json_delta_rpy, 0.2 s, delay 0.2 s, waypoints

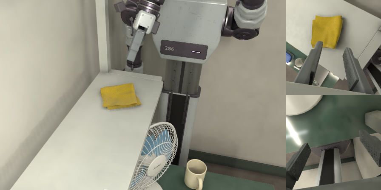R 321 -146 78, 0 0 -100, 0 -100 0, 104. L 415 -138 562, 38 -24 -89, -91 -27 -31, 42. Camera 1099 50 919, -81 -17 -57, -23 97 4

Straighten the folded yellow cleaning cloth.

{"right": {"position": {"x": -1.1, "y": -0.4, "z": 0.4}, "rotation": {"roll": 0.0, "pitch": -0.1, "yaw": 0.0}}, "left": {"position": {"x": 3.4, "y": -1.6, "z": -1.3}, "rotation": {"roll": -0.8, "pitch": 0.5, "yaw": 2.0}, "grip": 0.32}}
